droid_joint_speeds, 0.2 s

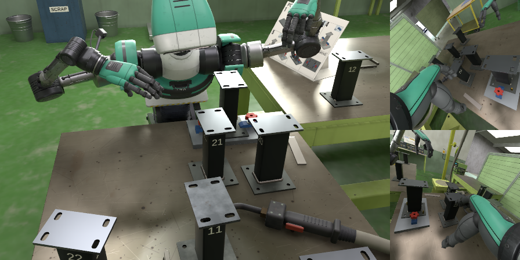R joints 108 70 -42 110 128 -71 -1, 518 -159 248, -11 50 -86, 59 73 34, 96, tips 15 -12 123, 21 106 124, 4 106 125, -12 107 122, -27 101 104. L joints 156 73 -63 96 117 -104 0, 466 311 355, 8 -6 -99, -76 64 -10, 77, tips 15 -1 124, 24 -92 125, 6 -93 125, -10 -40 66, -21 -39 60. Torso joints 6. Base. Camera 1451 -189 722, -82 16 -55, 19 98 0

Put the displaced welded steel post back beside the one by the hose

[0.23, -0.07, 0.18, -0.06, 0.04, -0.49, -0.39, 0.00, 0.000, 0.000, 0.000, 0.000, 0.000, 0.000, 0.000, 0.000, 0.000, 0.000, 0.000, 0.000, 0.000, 0.000, 0.000, 0.00, 0.00, 0.00, 0.00, 0.00, 0.00, 0.00, 0.20, 0.000, 0.000, 0.000, 0.000, 0.000, 0.000, 0.000, 0.000, 0.000, 0.000, 0.000, 0.000, 0.000, 0.000, 0.000, 0.000, 0.000, 0.000, 0.00]
